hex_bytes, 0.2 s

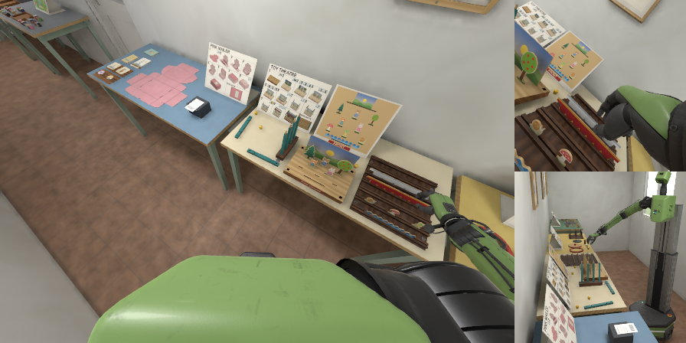R 656 665 240, 16 94 31, 29 -34 89, 18, tips 16 43 123, 21 78 126, 4 74 125, -9 33 67. Base. Camera 1656, 0 86 51, 100 0 0

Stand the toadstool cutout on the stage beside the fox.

817799927800800800CF2800800800800800800800800800800800800800800800
